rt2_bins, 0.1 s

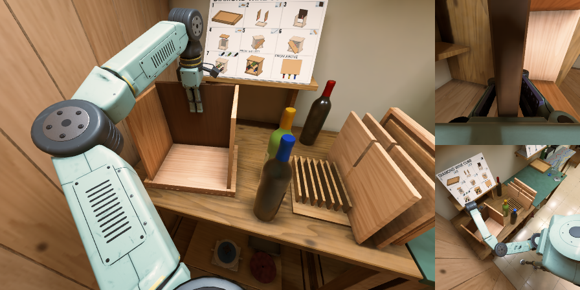R 808 2 240, 13 -4 -99, -96 24 -14, 12. Base. Camera 242 -10 508, 78 -9 -63, -11 -99 0

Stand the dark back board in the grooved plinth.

0 134 127 127 129 134 128 255 128 128 128
